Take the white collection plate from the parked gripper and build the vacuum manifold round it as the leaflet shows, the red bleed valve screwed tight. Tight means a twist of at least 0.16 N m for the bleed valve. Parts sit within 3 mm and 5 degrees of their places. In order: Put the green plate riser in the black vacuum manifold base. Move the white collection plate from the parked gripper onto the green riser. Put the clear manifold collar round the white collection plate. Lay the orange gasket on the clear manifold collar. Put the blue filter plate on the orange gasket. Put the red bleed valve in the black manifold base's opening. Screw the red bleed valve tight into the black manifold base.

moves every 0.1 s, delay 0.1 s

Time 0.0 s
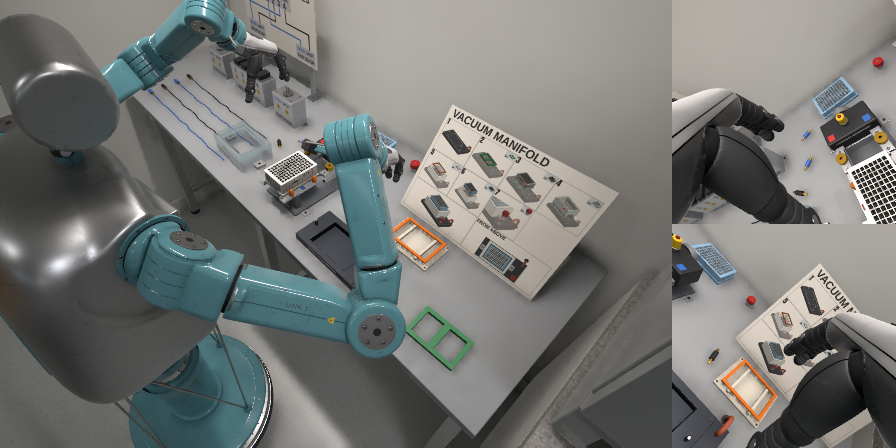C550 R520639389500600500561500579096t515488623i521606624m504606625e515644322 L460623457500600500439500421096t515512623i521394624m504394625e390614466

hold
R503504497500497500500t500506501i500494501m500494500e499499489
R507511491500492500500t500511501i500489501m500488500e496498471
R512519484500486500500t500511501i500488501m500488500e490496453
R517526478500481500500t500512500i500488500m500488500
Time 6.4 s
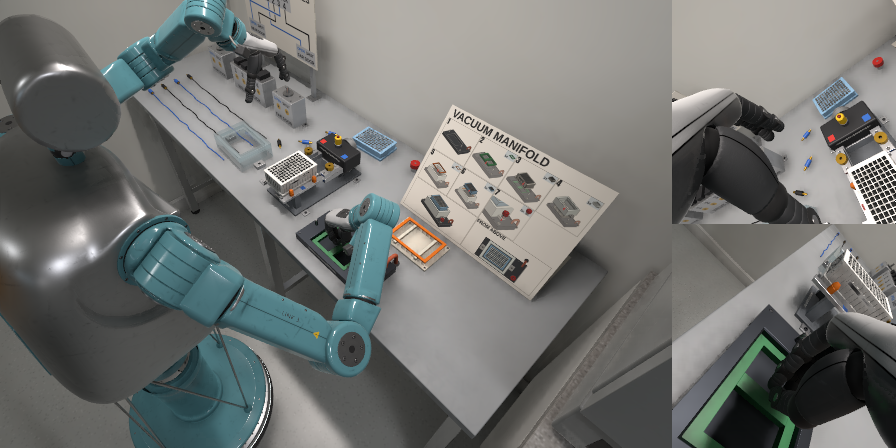C550 R501700403500600503432498573000t515546620i521554623m505554622e501669321 L460623457500600500439500421096t515512623i521394624m504394625e390614466

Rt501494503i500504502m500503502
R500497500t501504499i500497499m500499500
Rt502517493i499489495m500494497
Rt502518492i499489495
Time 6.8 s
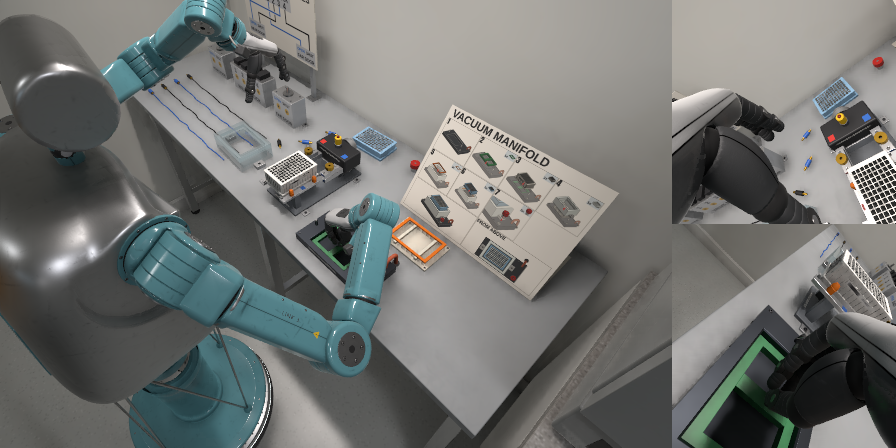C550 R501700403500600503432498573000t516544622i521555624m504555624e501669321 L460623457500600500439500421096t515512623i521394624m504394625e390614466

Rt500486503i500508502m500508502 L498502502
Rt500479504i500513502m500511502 L491506507e486501509
Rt500478503i500515502m500516502 L481512515e474501516
Ri500510501m500511501 L470518524e456499523
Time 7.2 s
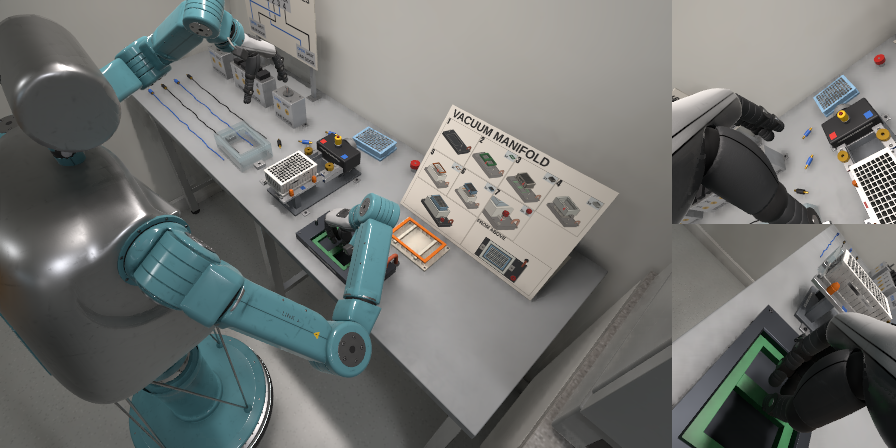C550 R501700403500600503432498573014t515533624i521563625m504561624e501669321 L458625459500600500439500421096t515512623i521394624m504394625e388614467

R499496500t500494500 L462524530e444496524
R499486501 L458526533e439500521
R497473505t500498500i500501500m500502500 L457527534e440510516
R493460512t500493500i500507500m500507500 L458528535e445517510
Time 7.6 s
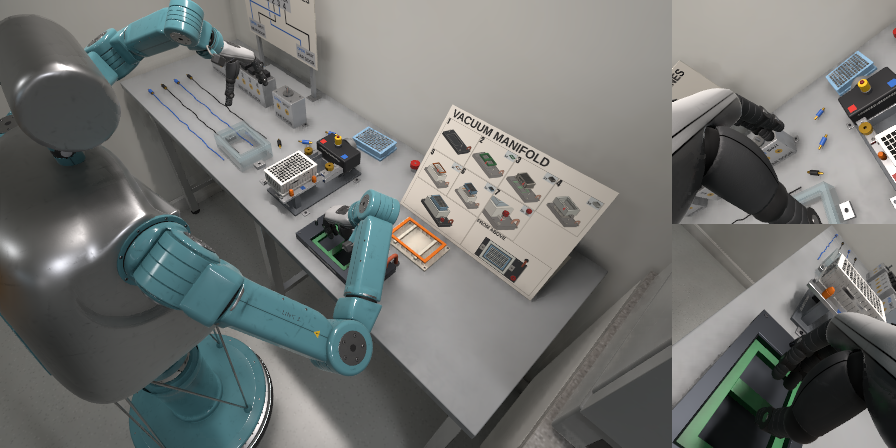C550 R501696404500600503432498573031t515524624i521570626m504570625e502668321 L441635472500600500439501421096t515512623i521394624m504394625e366614476

R487454522499500500500t500488500i500512500m500512500 L457529535
R478459533t500484500i500516500m500516500 L456528535
R471469542t500482500i500517500m500517500 L457528534
R467479548499501501500t500481500i500518500m500518500 L459526533
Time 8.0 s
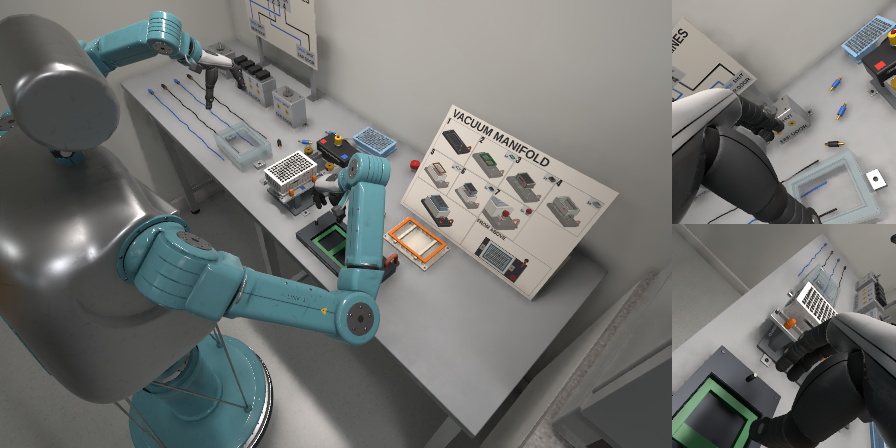C550 R494679414500600502432499573058t515511624i521584626m504584625e506664333 L423647486500600500439500421096t515512623i521394624m504394625e342622479

R466486551t500482499i500515500m500518500 L463523530
R465491552t500486499i500510499m500514500 L472518523
R466494552500500500500i500507499 L483512515
R467496551500501500500 L493506507
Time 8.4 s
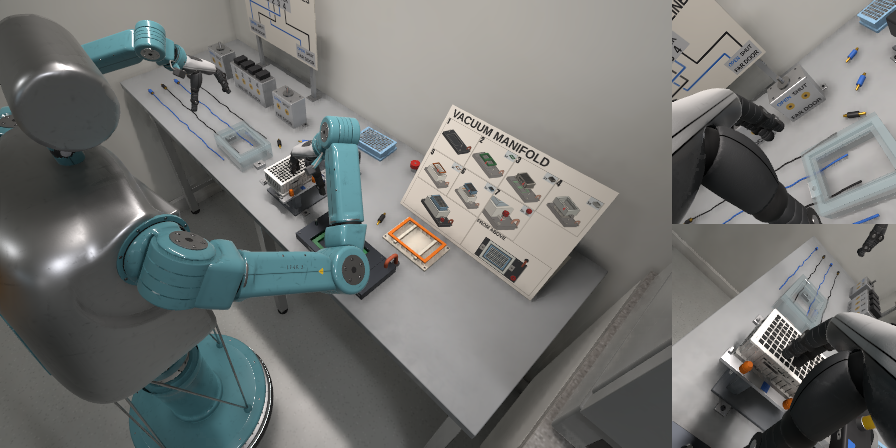C550 R479673436500600501433499574096t515489623i521602625m504605626e502661356 L409656497500600500439500421096t515512623i521394624m504394625e324626475

R470498545500501500500 L498502502
R478503533
R487506521
R494505510
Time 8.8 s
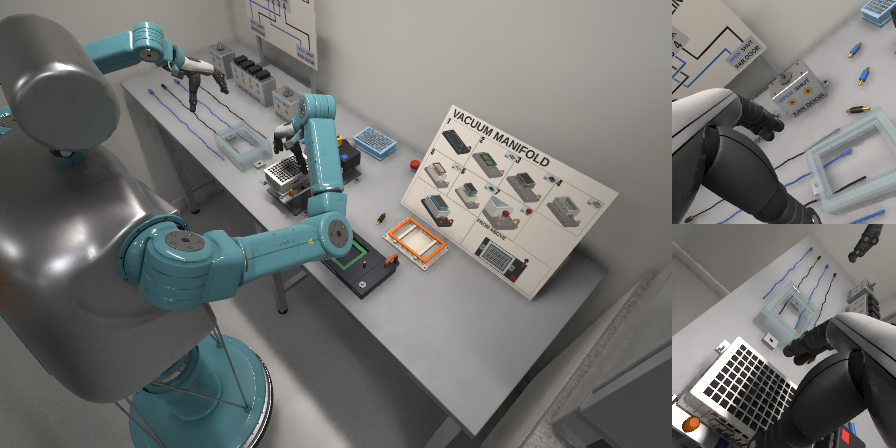C550 R468673452500600499433500574096t515488623i521604625m504606626e494657373 L408657498500600500439500421096t515512623i521394624m504394625e322627474

hold
hold
R501501499500500500500
hold
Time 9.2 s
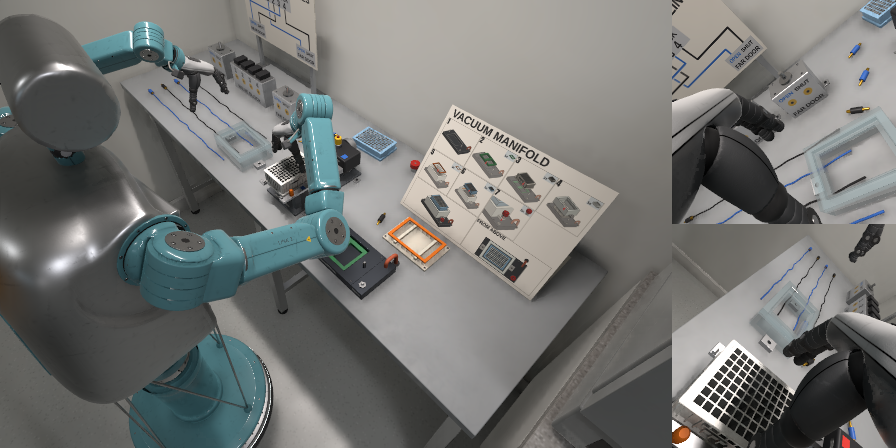C550 R467673454500600500433500574096t515488623i521604625m504606626e492657375 L408656498500600500439500421096t515512623i521394624m504394625e322627474

R500505500
R500510500
R500516500
R500520500t500505501i500499500m500499499
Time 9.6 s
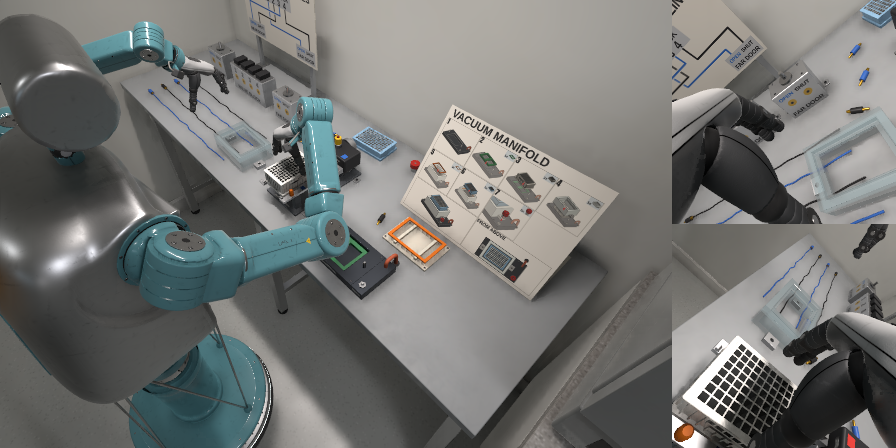C550 R467676454500600500433500574096t515488623i521604625m504606626e492658374 L408656498500600500439500421096t515512623i521394624m504394625e322627474

R500518500t500511502i500494501m500494500
R500514500t500515501i500489500m500488500
R500508500t500513500m500487500
Rt500504500i500507498m500488500
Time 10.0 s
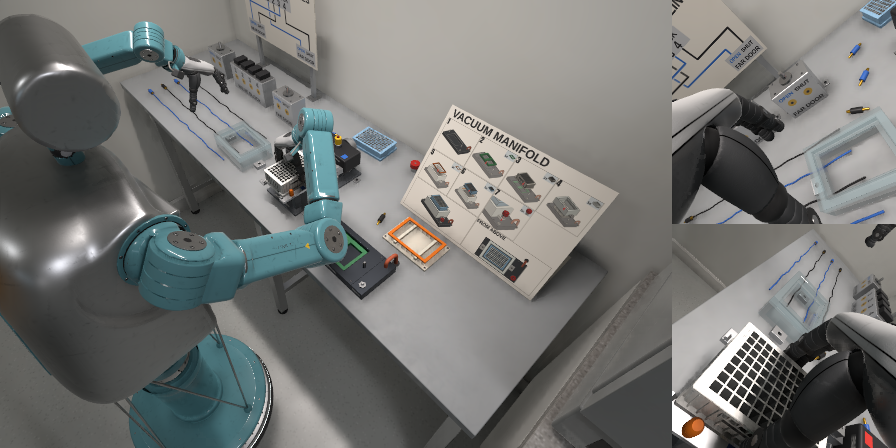C550 R467683454500600500433500574082t515499625i521595627m504598625e491661373 L408656498500600500439500421096t515512623i521394624m504394625e322627474

Rt500496500m500488500
Rt500511501i500494501m500497500
Rt501527500i500479502m500496500
Rt502541496i500472500m500493499
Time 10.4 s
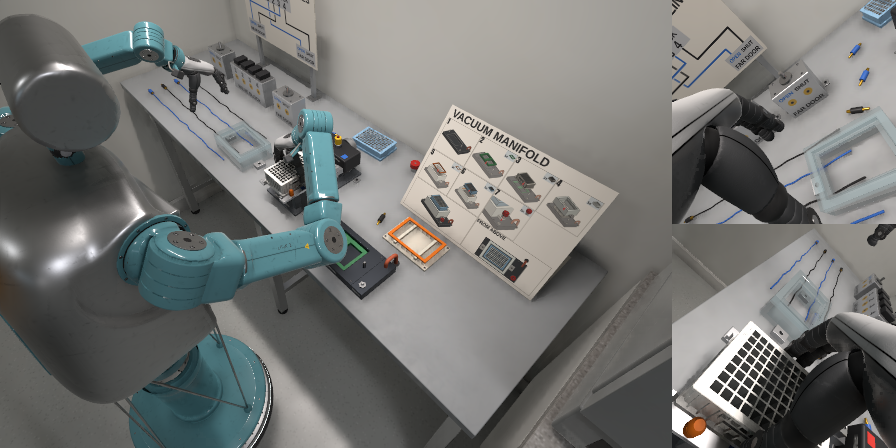C550 R467684454500600500433500574080t515499624i521596627m504593625e491662373 L408656498500600500439500421096t515512623i521394624m504394625e322627474

Rm501488499
R500497500
R500486500m500487499
R504474496500502500500
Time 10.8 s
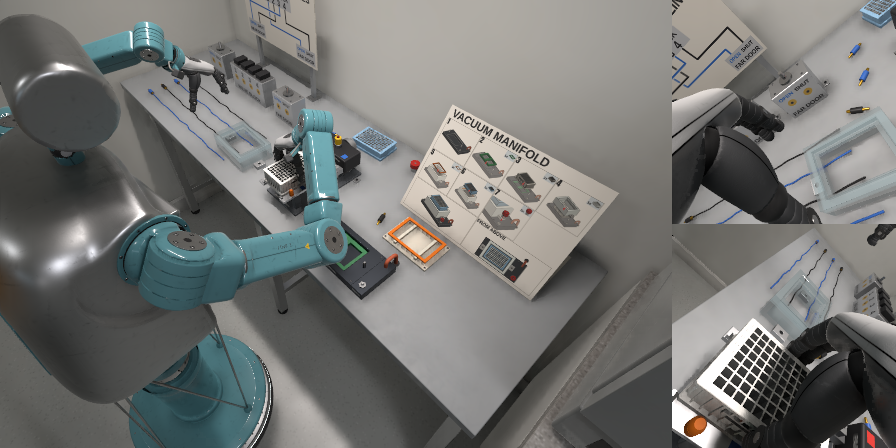C550 R467683454500600500433500574076t515503625i521594626m504594625e491662372 L408656498500600500439500421096t515512623i521394624m504394625e322627474

R516469486500506500500
R529473475500511500500
R539485465500514500500
R544495460500517500500
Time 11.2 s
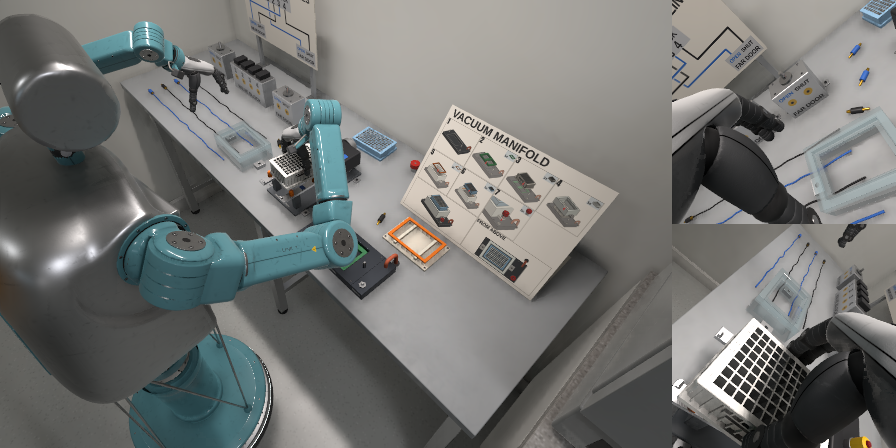C550 R476671446500600500442500581076t516503625i521594626m504594625e496659369 L408656498500600500439500421096t515512623i521394624m504394625e322627474

R545499458500518500500
R543500457500517500500
R540500455499517501500
R538500453499518501500e509503450
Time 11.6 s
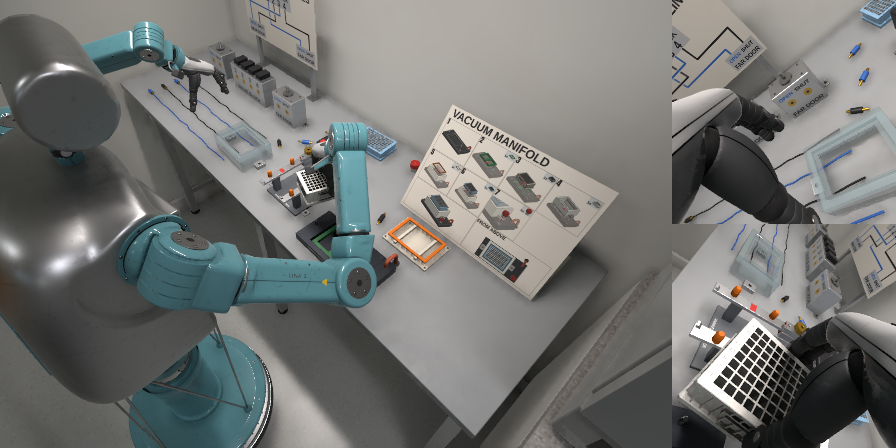C550 R494671429500600501464499593076t515503625i521594626m504594625e505661350 L408656498500600500439500421096t515512623i521394624m504394625e322627474

R536501451499518500500e505502448
R534501450499518500500
R531500449500518500500
R528499447500518500500
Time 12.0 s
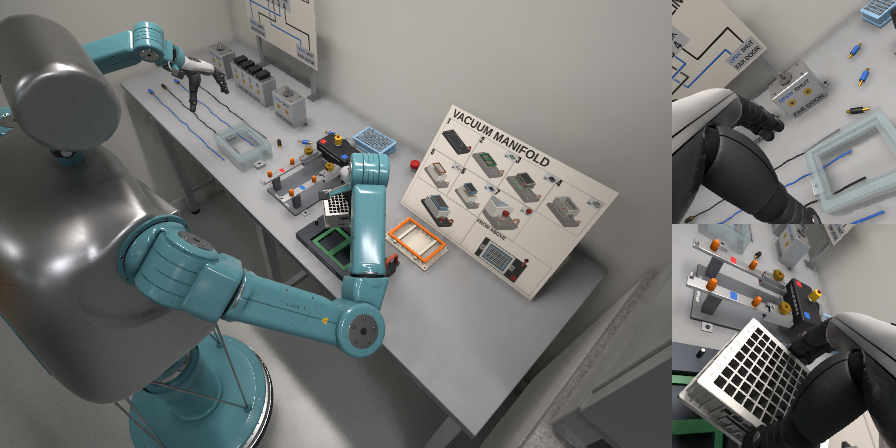C550 R509671408499600501491499600076t515503625i521594626m504594625e507662327 L408656498500600500439500421096t515512623i521394624m504394625e322627474

R525499445499518500500
R523500444499518500500e485491445
R521500443499518500500e477501453
R519500442499518500500e471511463
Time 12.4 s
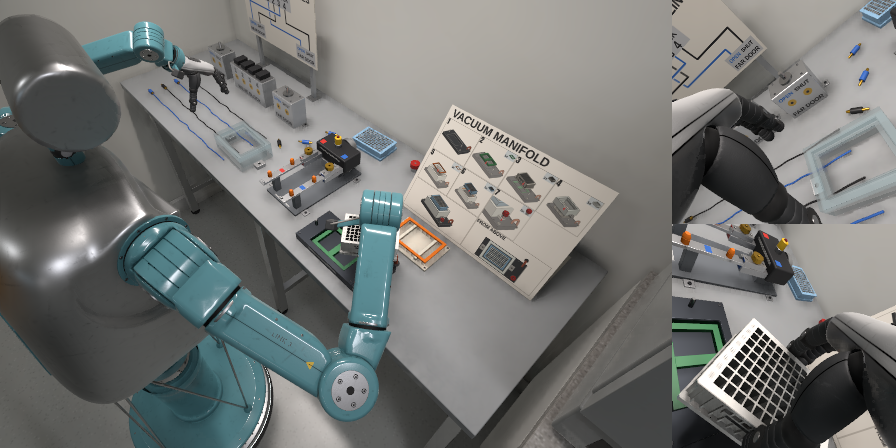C550 R520671385500600501517499599076t515503625i521594626m504594625e504657302 L408657498500600500439500421096t515512623i521394624m504394625e322627474

R516500442499519500500e467519471
R514501441499519500500
R511501440499520500500
R508501440499520500500
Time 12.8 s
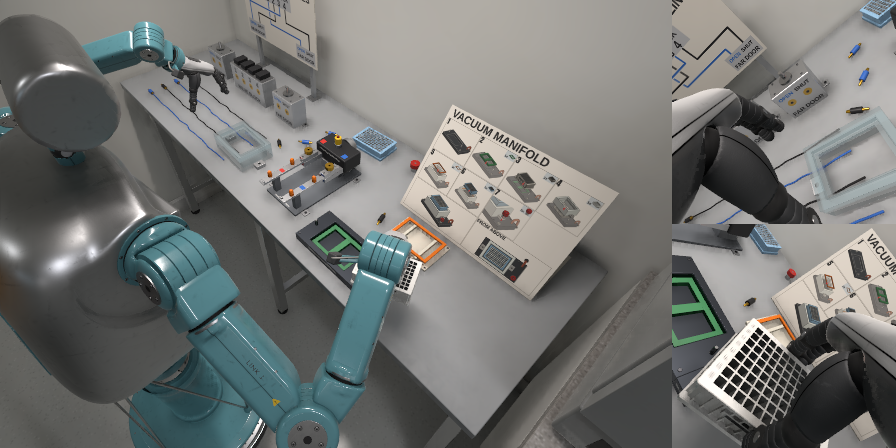C550 R527671360500600501543499590076t515503625i521594626m504594625e490664289 L408657498500600500439500421096t515512623i521394624m504394625e322627474

R504501440499520501500
R501501440499520501500e466507482
R498500440499521501500e465503480
R494500440499521501500e462498478
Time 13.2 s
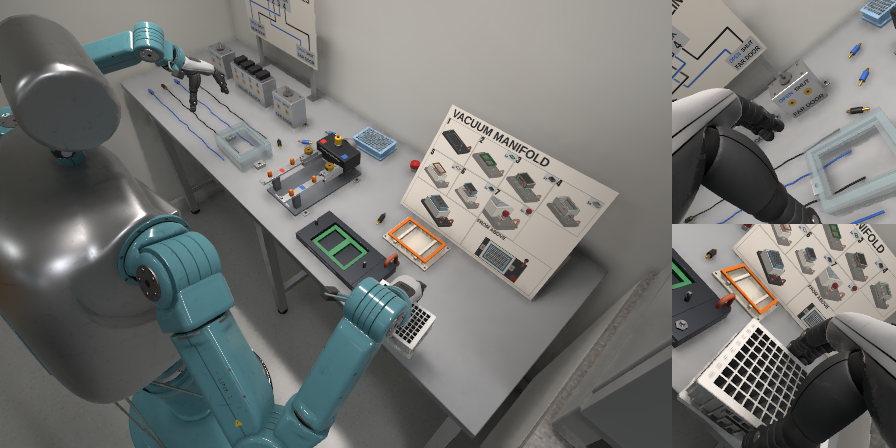C550 R528671335500600501567499574076t515503625i521594626m504594625e475670282 L408657498500600500439500421096t515512623i521394624m504394625e322627474

R491501441499522501500e460499482
R489503443499522501500e459500486
R488508446499520501500e456498487
R489513454499517500500e460501493 L500500500
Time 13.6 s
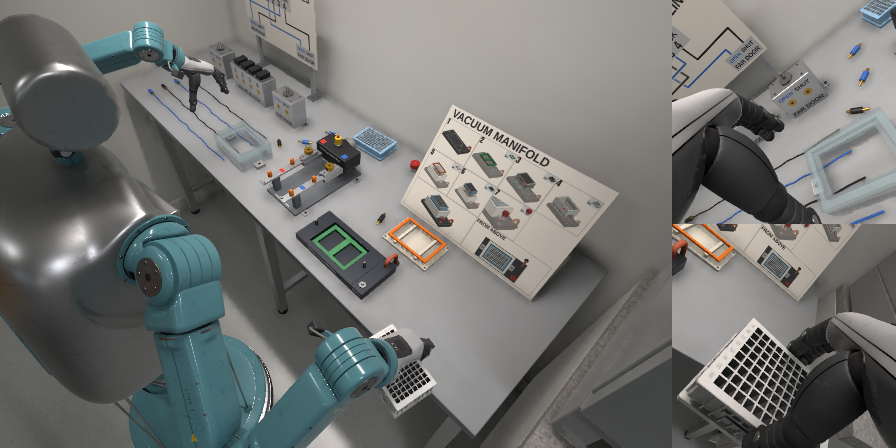C550 R525671311500600501587499550076t515503625i521594626m504594625e459670274 L408656498500600500439500421096t515512623i521394624m504394625e322627474

R493518471500511500500e470506501
R497519488500505500500t500535496i499478500m501487499
R499513497
hold
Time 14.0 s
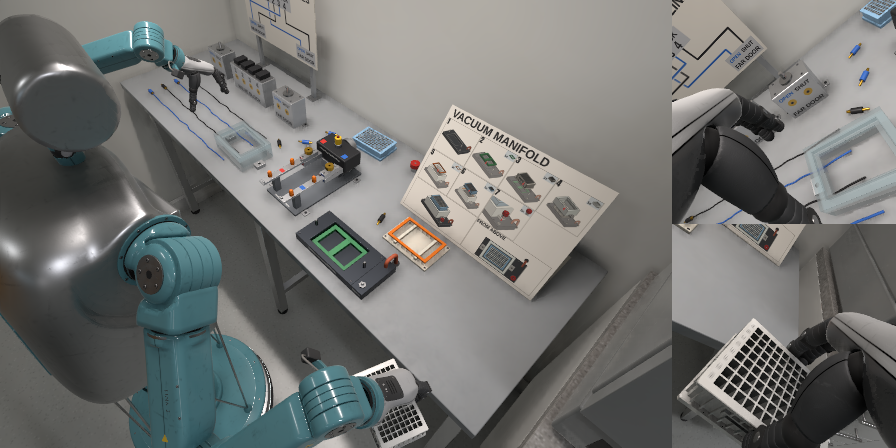C550 R523678300501600500593499538076t515503625i521594626m504594625e446671273 L408656498500600500439500421096t515512623i521394624m504394625e322627474

hold
hold
B501501501
B505508507
Rt503535496 B511518517
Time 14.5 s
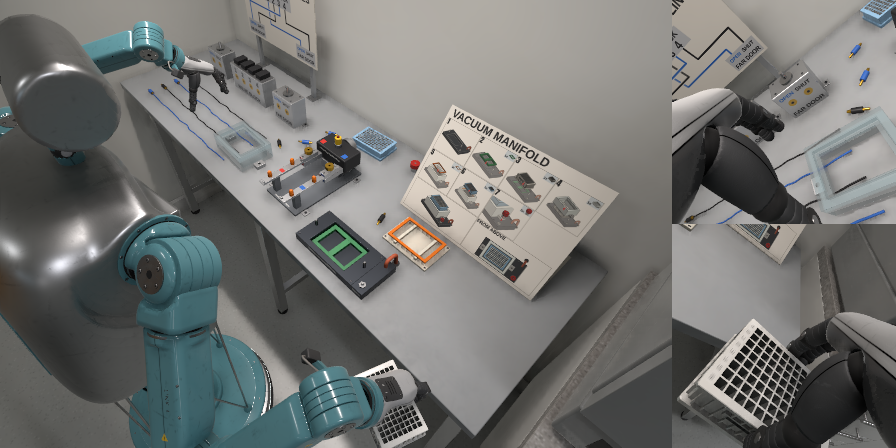C550 R523679301500600500592500538076t514503625i521594626m504594625e445672274 L408656499500600500439500421096t515512623i521394624m504394625e322627475

B518529528
B523539537
B527547544
B530551549
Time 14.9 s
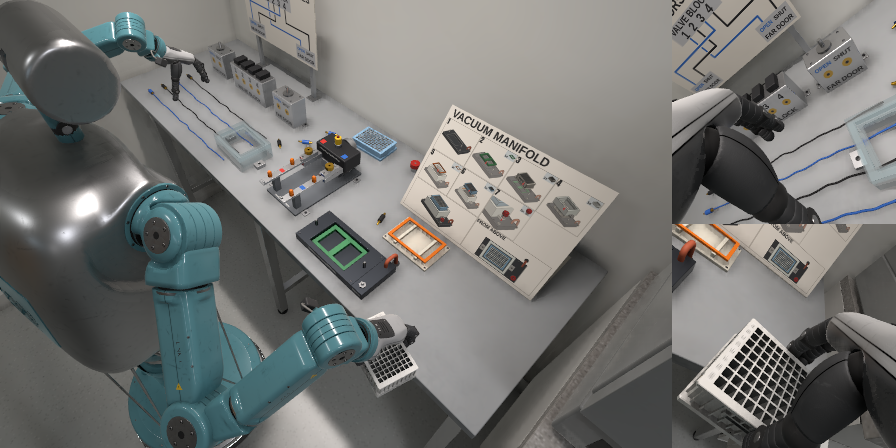C550 R520679329500600500588500547076t515503625i521594626m504594625e446672292 L388656516500600500447500415096t515512623i521394624m504394625e308627482

B531553551
B530553550
B528550546
B525543541
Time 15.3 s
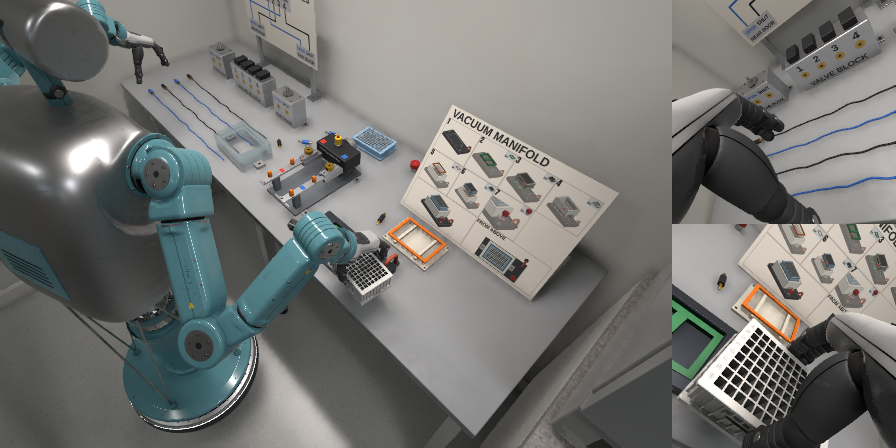C550 R511678376500600500580500560076t515503625i521594626m504594625e443672326 L351656539500600500461500408096t515512623i521394624m504394625e277627493

B521535534
B516525525
B509514514
hold
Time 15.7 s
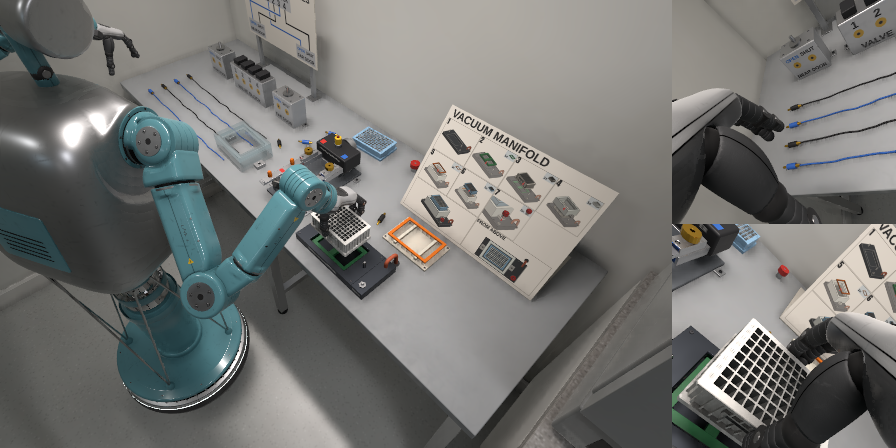C550 R501678403500600500574500567076t515503625i521594626m504594625e438672350 L326657551500600500469500405096t515512623i521394624m504394625e255627499

hold
hold
hold
hold
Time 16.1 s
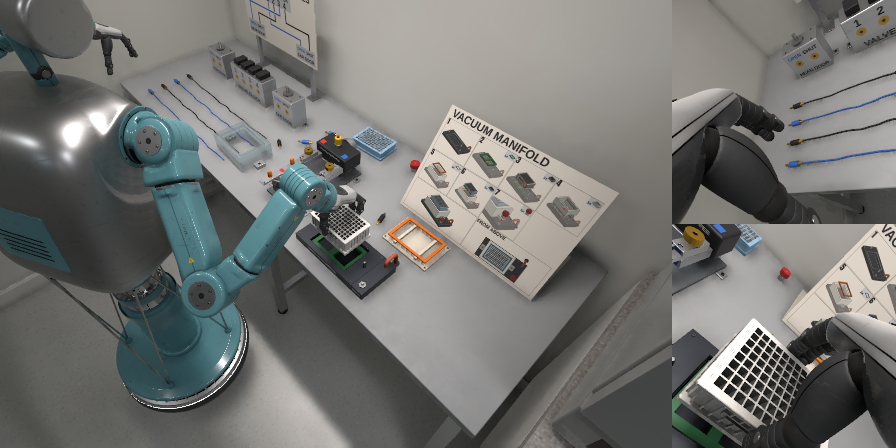C550 R501678403500600500574500567076t515503625i521594626m504594625e438672352 L327656550500600500470500405096t515512623i521394624m504394625e254627499

hold
hold
hold
R499505501
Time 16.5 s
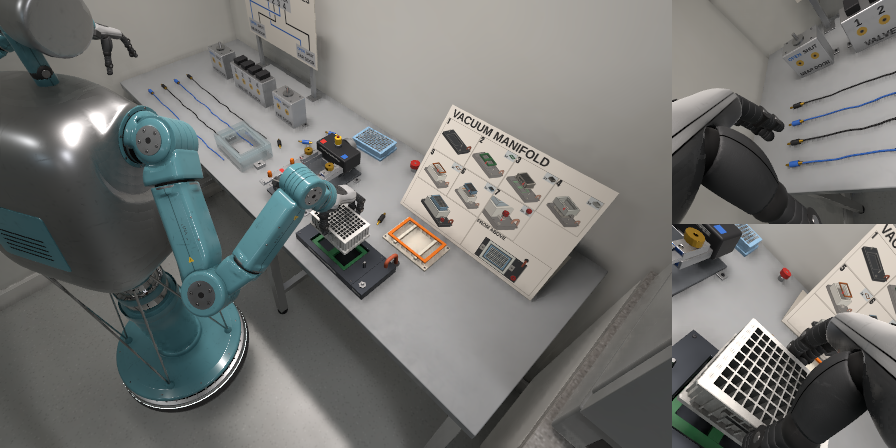C550 R501678403500600500574500567076t515503625i521594626m504594625e438672352 L326656551500600500470500405096t515512623i521394624m504394625e254627499

R499513501
R500523501
R500531501
R500528501
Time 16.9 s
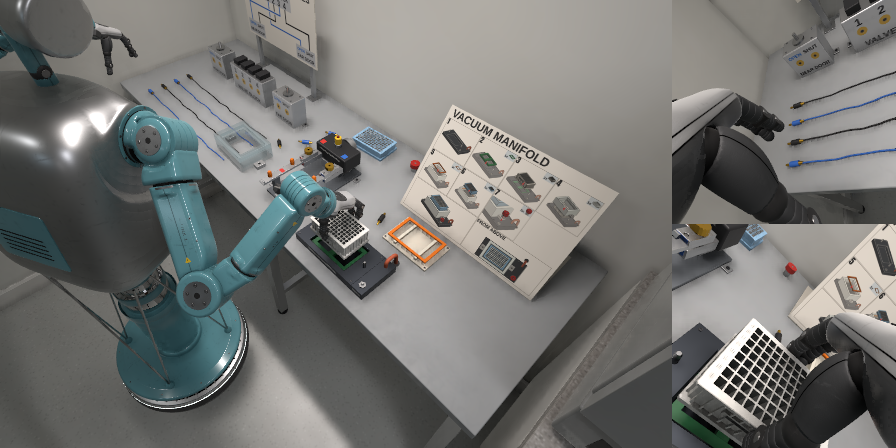C550 R501685404500600500574500567076t515503625i521594626m504594625e434674353 L326656551500600500470500405096t515512623i521394624m504394625e254627499

R499520501
R499510500
R500503500
hold
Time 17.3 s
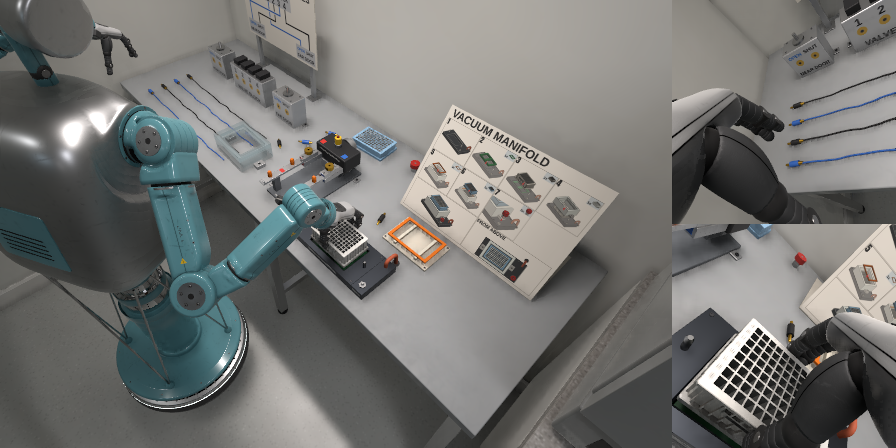C550 R501693404500600500574500567076t515503625i521594626m504594625e429677354 L326656551500600500470500405096t515512623i521394624m504394625e254627499

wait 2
R500501500499500500500
R500502500498500499500
R499504500498501499500
R499505499
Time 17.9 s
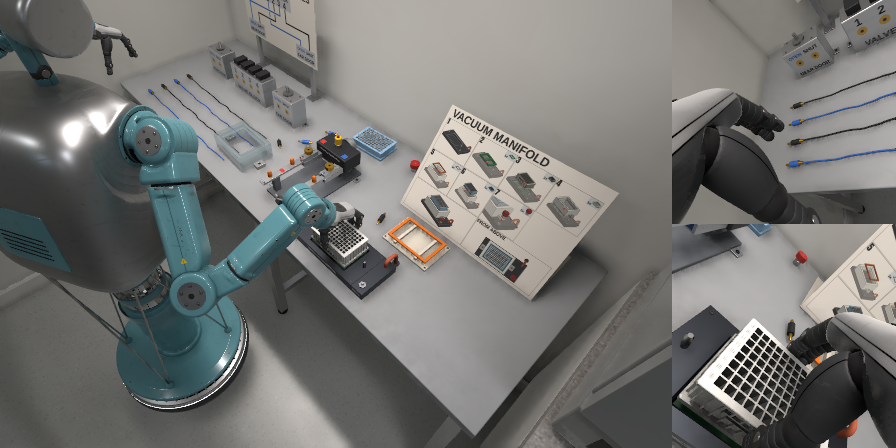C550 R501694404501600499574500567076t515503625i521594626m504594625e429677354 L326656551500600500470500405096t515512623i521394624m504394625e254627499

R499506500
R500506500
R500505500
hold
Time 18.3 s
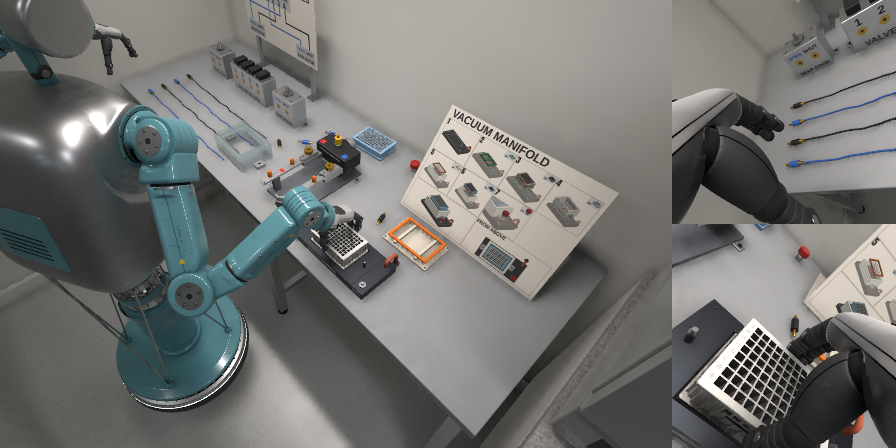C550 R501696404501600498575501566076t515503625i521594626m504594625e428677355 L326656551500600500470500405096t515512623i521394624m504394625e254627499

Rt503534496i498477500
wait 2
R500501500t502530498i499482501m500491500
Rt502527498i499484500
Rt499511502i500498499m500497499
Rt505487499i500515494m500514495
Rt502468488i501532485m500527489
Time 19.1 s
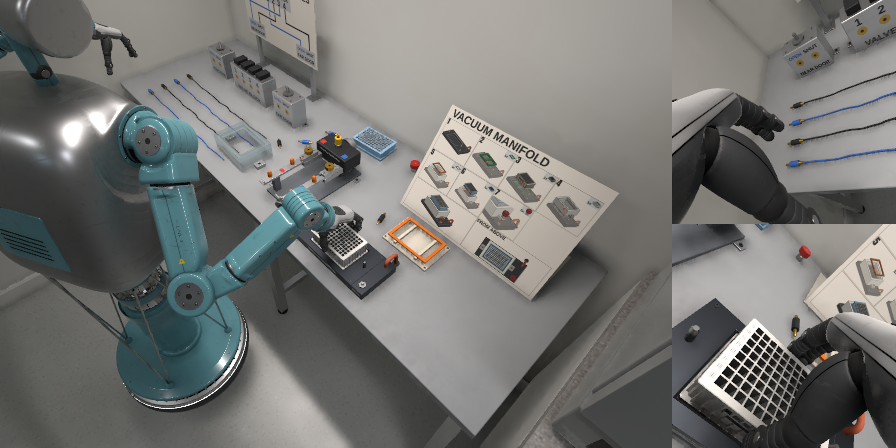C550 R501696404501600498575500567077t515502625i520594625m504595625e428678355 L326656551500600500470500405096t515512623i521394624m504394625e254627499

Rt503465484i500529486m500530487
Rt497475485
Rt497488489i500509493m500510494
Rm500506496
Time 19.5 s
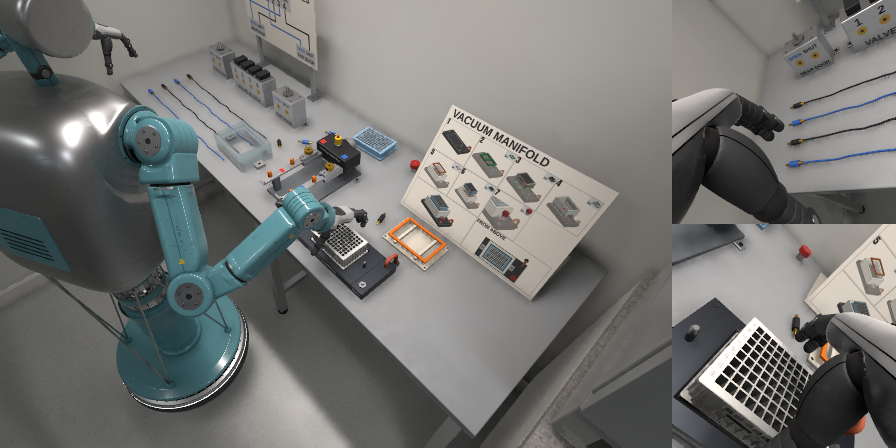C550 R501697404501600498575500566096t518469612i521624611m504624613e428678355 L326656551500600500470500405096t515512623i521394624m504394625e254627499

Rm500504497
R500492500
R500480501m500500501
R502464506t500504504i500495504m500495504
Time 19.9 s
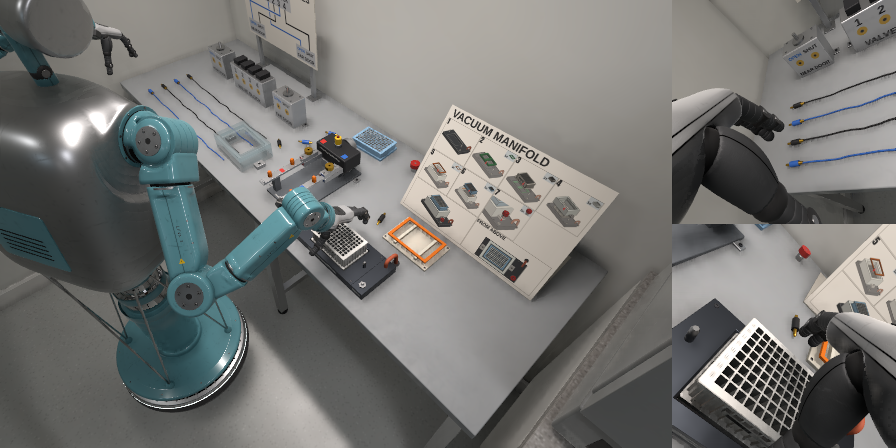C550 R501695404501600498575500566096t515464606i521629607m504630609e428677354 L326656551500600500470500405096t515512623i521394624m504394625e254627499

R503451514t500504505
R505454529i500496504m500494504
R508468545t500503503i500496503m500496503
R507484557t500503502i500497503
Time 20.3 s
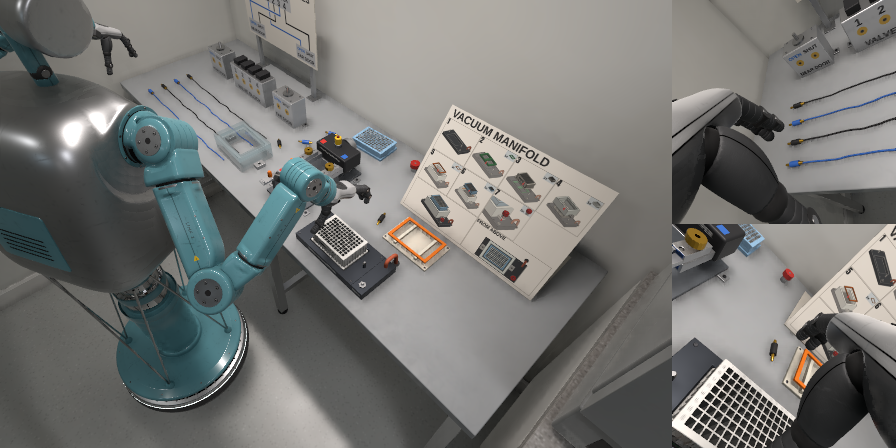C550 R502678410501600498575500566096t515468611i521625611m504625613e443672354 L326656551500600500470500405096t515512623i521394624m504394625e254627499

R504494563i500499501m501500500
R498499565t500508504i500494503m500497501
R492500565501500500500t500501501i500499501m500500501
R486500564t500504502i500495502m500497501
